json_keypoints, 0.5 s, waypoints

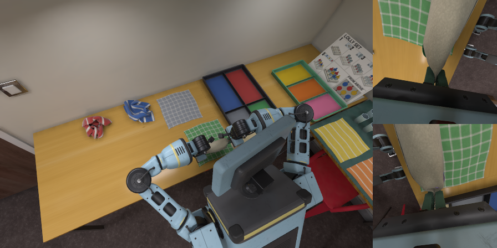R 421 -119 914, 10 0 -99, 99 0 10, 5. L 422 99 917, 10 0 -99, -99 0 -10, 5. Base. Camera 145 323 1943, 41 -22 -89, -40 -91 4
{"right": {"points": [409.3, -118.6, 1033.8, 408.9, -118.9, 913.1, 433.9, -118.9, 915.6]}, "left": {"points": [409.6, 99.4, 1036.2, 409.5, 99.3, 915.6, 434.1, 99.3, 918.1]}, "base": [0.0, 0.0, 0.000]}

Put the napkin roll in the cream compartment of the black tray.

{"right": {"points": [408.6, -118.6, 1034.3, 408.3, -118.8, 913.7, 433.2, -118.7, 916.2]}, "left": {"points": [408.7, 99.6, 1037.0, 408.6, 99.4, 916.4, 433.5, 99.5, 918.9]}, "base": [0.0, -11.9, 0.000]}
